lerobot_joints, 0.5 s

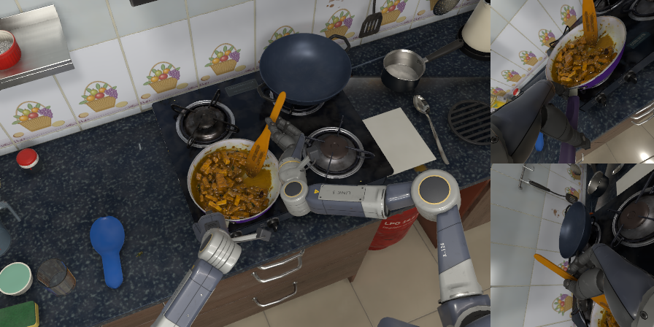R joints 12 96 -114 69 17 -66 -137, 757 -92 299, 94 31 11, 33 -84 -44, 0, tips 16 36 124, 22 52 126, 4 51 126, -12 49 121, -27 53 108. L joints 40 76 -76 101 50 -82 49, 544 136 185, 0 0 -100, -100 10 0, 89, tips 17 5 125, 22 -99 126, 6 -99 126, -10 -41 62, -21 -40 57. Torso joints 602. Base. Camera 42 237 1351, 50 -17 -85, -36 -93 -2
{"right_j1.pos": 12.1, "right_j2.pos": 95.9, "right_j3.pos": -113.9, "right_j4.pos": 68.9, "right_j5.pos": 17.3, "right_j6.pos": -66.0, "right_j7.pos": -137.4, "right_grip.pos": 0, "right_thumb_x.pos": 16.1, "right_thumb_y.pos": 36.4, "right_thumb_z.pos": 124.1, "right_index_x.pos": 21.6, "right_index_y.pos": 51.8, "right_index_z.pos": 125.9, "right_middle_x.pos": 4.1, "right_middle_y.pos": 50.6, "right_middle_z.pos": 125.6, "right_ring_x.pos": -11.9, "right_ring_y.pos": 48.9, "right_ring_z.pos": 120.9, "right_little_x.pos": -27.4, "right_little_y.pos": 52.6, "right_little_z.pos": 108.5, "left_j1.pos": 40.5, "left_j2.pos": 76.3, "left_j3.pos": -75.7, "left_j4.pos": 100.7, "left_j5.pos": 50.5, "left_j6.pos": -81.9, "left_j7.pos": 49.2, "left_grip.pos": 93, "left_thumb_x.pos": 16.6, "left_thumb_y.pos": 5.3, "left_thumb_z.pos": 125.1, "left_index_x.pos": 22.5, "left_index_y.pos": -98.8, "left_index_z.pos": 126.3, "left_middle_x.pos": 5.9, "left_middle_y.pos": -99.0, "left_middle_z.pos": 125.7, "left_ring_x.pos": -9.5, "left_ring_y.pos": -40.5, "left_ring_z.pos": 62.5, "left_little_x.pos": -21.0, "left_little_y.pos": -40.0, "left_little_z.pos": 56.5, "t1.pos": 601.9, "forward.pos": 0.0, "left.pos": 0.0, "turn_left.pos": 0.0}

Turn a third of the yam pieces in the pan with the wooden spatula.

{"right_j1.pos": 10.3, "right_j2.pos": 95.6, "right_j3.pos": -112.9, "right_j4.pos": 70.3, "right_j5.pos": 18.2, "right_j6.pos": -69.0, "right_j7.pos": -137.0, "right_grip.pos": 1, "right_thumb_x.pos": 20.4, "right_thumb_y.pos": 60.2, "right_thumb_z.pos": 114.1, "right_index_x.pos": 19.1, "right_index_y.pos": 35.8, "right_index_z.pos": 118.6, "right_middle_x.pos": 4.1, "right_middle_y.pos": 46.7, "right_middle_z.pos": 123.4, "right_ring_x.pos": -11.6, "right_ring_y.pos": 46.7, "right_ring_z.pos": 119.9, "right_little_x.pos": -27.4, "right_little_y.pos": 52.5, "right_little_z.pos": 108.4, "left_j1.pos": 40.5, "left_j2.pos": 76.4, "left_j3.pos": -75.7, "left_j4.pos": 100.6, "left_j5.pos": 50.6, "left_j6.pos": -81.7, "left_j7.pos": 48.8, "left_grip.pos": 93, "left_thumb_x.pos": 15.2, "left_thumb_y.pos": 5.5, "left_thumb_z.pos": 125.3, "left_index_x.pos": 23.5, "left_index_y.pos": -98.7, "left_index_z.pos": 126.1, "left_middle_x.pos": 6.0, "left_middle_y.pos": -99.9, "left_middle_z.pos": 125.6, "left_ring_x.pos": -9.6, "left_ring_y.pos": -40.5, "left_ring_z.pos": 62.5, "left_little_x.pos": -20.8, "left_little_y.pos": -39.7, "left_little_z.pos": 56.3, "t1.pos": 601.9, "forward.pos": 0.0, "left.pos": 0.0, "turn_left.pos": 0.0}
